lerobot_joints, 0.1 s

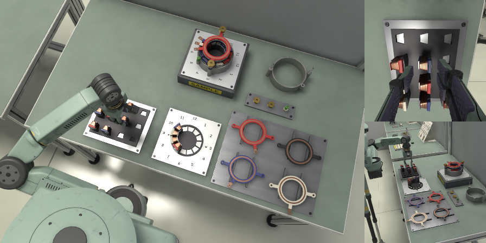R joints -96 108 66 125 61 97 55, 532 158 101, 0 0 -100, -100 0 0, 42. Torso joints 587. Base. Camera 243 -183 1193, 30 10 -95, 32 -95 0
{"j1.pos": -95.6, "j2.pos": 108.5, "j3.pos": 66.2, "j4.pos": 125.2, "j5.pos": 61.1, "j6.pos": 97.4, "j7.pos": 54.6, "grip.pos": 35, "t1.pos": 587.1, "forward.pos": 0.0, "left.pos": 0.0, "turn_left.pos": 0.0}

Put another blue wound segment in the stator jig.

{"j1.pos": -95.6, "j2.pos": 108.0, "j3.pos": 66.9, "j4.pos": 125.8, "j5.pos": 61.9, "j6.pos": 96.9, "j7.pos": 54.5, "grip.pos": 35, "t1.pos": 587.1, "forward.pos": 0.0, "left.pos": 0.0, "turn_left.pos": 0.0}
